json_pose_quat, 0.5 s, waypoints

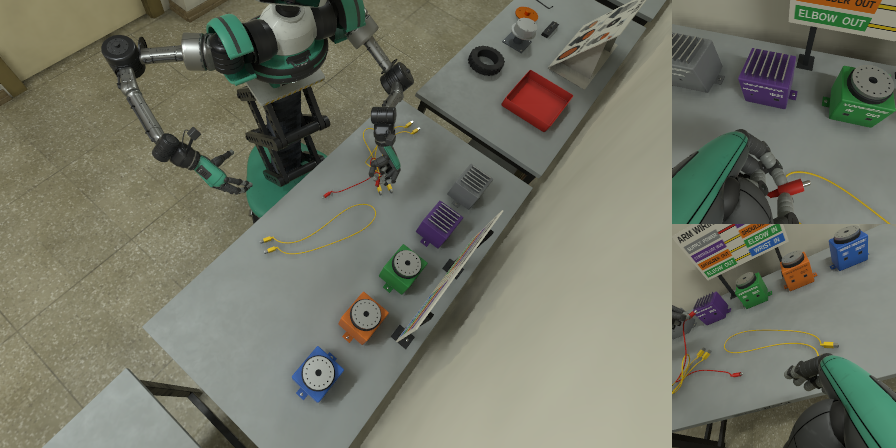R 327 -352 190, -14 81 -57, 96 -4 -29, 96, tips 15 -12 123, 21 106 124, 4 106 125, -13 107 122, -28 104 102. L 577 8 161, 12 -61 -78, -63 -66 41, 1, tips 17 -34 106, 19 -57 108, 6 -45 63, -10 -43 56, -22 -42 51. Base. Camera 997 -540 1207, -31 30 -90, 55 83 9
{"right": {"position": [0.327, -0.352, 0.190], "rotation": [0.405, -0.683, -0.563, -0.230], "gripper": 0.096, "thumb": [0.015, -0.012, 0.123], "index": [0.021, 0.106, 0.124], "middle": [0.004, 0.106, 0.125], "ring": [-0.013, 0.107, 0.122], "little": [-0.028, 0.104, 0.102]}, "left": {"position": [0.577, 0.008, 0.161], "rotation": [0.286, 0.895, -0.300, 0.164], "gripper": 0.001, "thumb": [0.017, -0.034, 0.106], "index": [0.019, -0.057, 0.108], "middle": [0.006, -0.045, 0.063], "ring": [-0.010, -0.043, 0.056], "little": [-0.022, -0.042, 0.051]}, "base": [0.000, 0.000, 0.000]}

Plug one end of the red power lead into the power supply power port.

{"right": {"position": [0.327, -0.353, 0.190], "rotation": [0.404, -0.683, -0.563, -0.229]}, "left": {"position": [0.533, 0.105, 0.224], "rotation": [0.324, 0.917, -0.151, 0.174], "gripper": 0.000, "thumb": [0.018, -0.042, 0.103], "index": [0.021, -0.048, 0.103], "middle": [0.006, -0.045, 0.064], "ring": [-0.011, -0.042, 0.057]}}
